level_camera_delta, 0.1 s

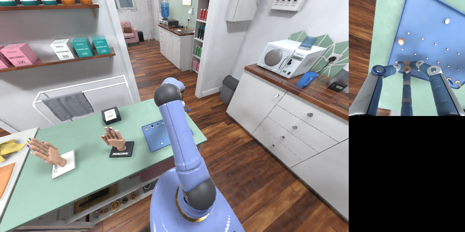R 30 643 621, 0 100 0, -96 0 -28, 13, tips 0 -14 147, 13 8 147, -12 7 147. Base. Camera 732, 0 72 69, 100 0 0

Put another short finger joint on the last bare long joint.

R456474470499508500487t500507497i490493495m509496495 B500500500
